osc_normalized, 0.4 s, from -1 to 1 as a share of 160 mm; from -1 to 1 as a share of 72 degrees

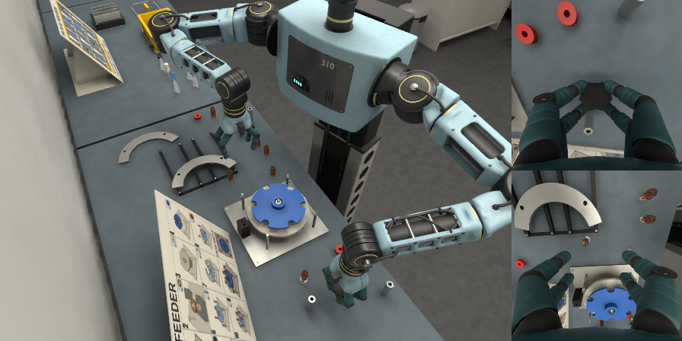R 281 -133 1003, 0 -1 -100, -94 34 -1, 69, tips 18 -43 131, 19 43 131, -19 43 131, -19 -43 131. L 375 337 916, 0 0 -100, 31 95 0, 20, tips 19 17 130, 19 -20 130, -19 -18 131, -19 16 131. Base. Camera 749 446 1753, -45 -48 -76, -72 70 -2

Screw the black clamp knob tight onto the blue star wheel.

[-0.001, 0.003, -0.002, 0.000, 0.000, 0.000, -0.25, 0.000, 0.000, 0.000, 0.000, 0.000, 0.000, 0.000, 0.000, 0.000, 0.000, 0.000, 0.000, -0.026, -0.100, 0.265, -0.001, 0.002, 0.188, 0.90, 0.000, 0.000, 0.000, 0.000, 0.000, 0.000, 0.000, 0.000, 0.000, 0.000, 0.000, 0.000, 0.000, 0.000, 0.000]
